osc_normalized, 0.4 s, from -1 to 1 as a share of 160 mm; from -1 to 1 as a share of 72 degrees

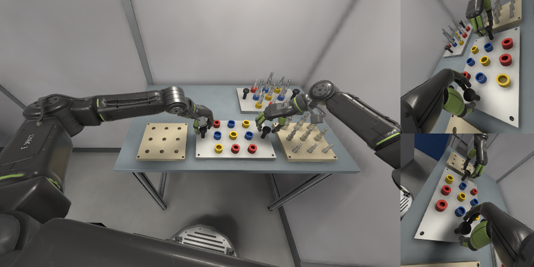R 553 -191 79, 0 0 -100, 15 99 0, 39, tips 14 20 125, 24 74 126, 6 73 125, -10 40 65, -22 40 59. L 505 76 80, 0 0 -100, -79 61 0, 38, tips 15 -20 125, 24 -73 125, 6 -73 125, -10 -40 66, -22 -40 58. Base. Camera 99 13 551, 62 12 -77, 18 -98 0

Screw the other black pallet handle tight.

[0.002, 0.009, 0.001, 0.004, 0.003, 0.363, 0.19, 0.000, 0.000, 0.000, 0.000, 0.000, 0.000, 0.000, 0.000, 0.000, 0.000, 0.000, 0.000, 0.006, -0.007, 0.005, 0.002, 0.004, 0.004, -0.004, -0.001, 0.296, 0.20, 0.000, 0.000, 0.000, 0.000, 0.000, 0.000, 0.000, 0.000, 0.000, 0.000, 0.001, 0.007, -0.002, 0.007, 0.005, 0.000, 0.000, 0.000]
